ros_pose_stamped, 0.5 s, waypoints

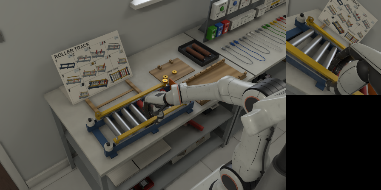R 552 7 93, 0 1 -100, 100 2 0, 29, tips 21 41 175, 34 92 177, 8 91 177, -15 60 82, -31 59 75. Base. Camera -122 564 1106, 58 -42 -70, -59 -81 0
pose: {position: {x: 0.5523, y: 0.0071, z: 0.0928}, orientation: {x: -0.700, y: -0.714, z: -0.003, w: 0.003}}
gripper: {position: 0.0290}
thumb: {thumb_x: 0.0214, thumb_y: 0.0413, thumb_z: 0.1754}
index: {index_x: 0.0335, index_y: 0.0920, index_z: 0.1773}
middle: {middle_x: 0.0082, middle_y: 0.0911, middle_z: 0.1774}
ring: {ring_x: -0.0145, ring_y: 0.0604, ring_z: 0.0819}
little: {little_x: -0.0314, little_y: 0.0586, little_z: 0.0746}
base: {forward: 0.0000, left: 0.0000, turn_left: 0.000}

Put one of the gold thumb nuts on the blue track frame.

pose: {position: {x: 0.5630, y: -0.0084, z: 0.1213}, orientation: {x: -0.709, y: -0.705, z: -0.003, w: 0.003}}
gripper: {position: 0.0345}
thumb: {thumb_x: 0.0214, thumb_y: 0.0386, thumb_z: 0.1768}
index: {index_x: 0.0335, index_y: 0.0947, index_z: 0.1780}
middle: {middle_x: 0.0093, middle_y: 0.0939, middle_z: 0.1779}
ring: {ring_x: -0.0145, ring_y: 0.0567, ring_z: 0.0919}
little: {little_x: -0.0301, little_y: 0.0562, little_z: 0.0833}
base: {forward: -0.0001, left: 0.0001, turn_left: 0.000}
